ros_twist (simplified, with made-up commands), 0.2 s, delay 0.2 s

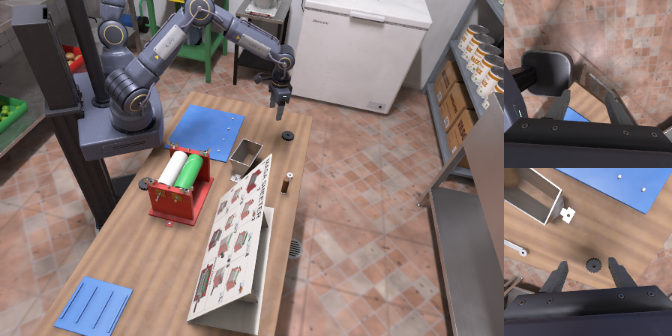R 577 -276 152, 0 0 -100, 13 99 0, 69. L 400 218 215, 0 0 -100, 100 0 0, 60. Base. Camera 45 -1167 933, 31 60 -73, 92 -38 8

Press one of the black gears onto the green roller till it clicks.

right_twist: {linear: {x: 0.105, y: -0.001, z: -0.093}, angular: {x: 0.01, y: 0.00, z: -0.06}}
right_gripper: {position: 0.069}
left_twist: {linear: {x: 0.000, y: 0.000, z: 0.000}, angular: {x: 0.00, y: 0.00, z: 0.00}}
left_gripper: {position: 0.060}
cmd_vel: {linear: {x: 0.000, y: 0.000}, angular: {z: 0.00}}
